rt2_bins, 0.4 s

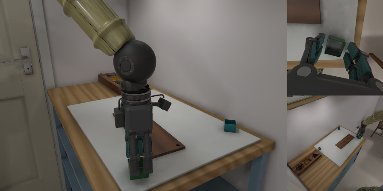R 331 -777 50, 1 0 -100, -76 -65 0, 59. Base. Camera -42 -1012 358, 82 48 -32, 50 -87 -2

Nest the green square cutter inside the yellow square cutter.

0 128 128 127 128 128 128 165 128 128 128
